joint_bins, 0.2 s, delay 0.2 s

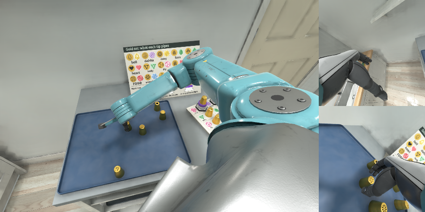R joints 75 51 -101 110 31 -80 110, 478 -290 864, 0 0 -100, 81 -59 0, 50, tips 15 14 125, 21 79 125, 4 79 126. L joints 123 26 -53 65 67 -115 31, 520 226 1426, 0 0 -100, -100 0 0, 96, tips 15 12 123, 21 -106 124, 4 -106 125. Torso joints 348. Base. Head -52 46. Camera 104 -63 1405, 43 -55 -72, -79 -62 0

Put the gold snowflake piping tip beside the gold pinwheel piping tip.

128 128 128 128 128 128 128 132 128 128 128 128 128 128 128 128 128 128 128 128 128 128 128 128 255 128 128 128 128 128 128 128 128 128 128 128 128 128 128 128
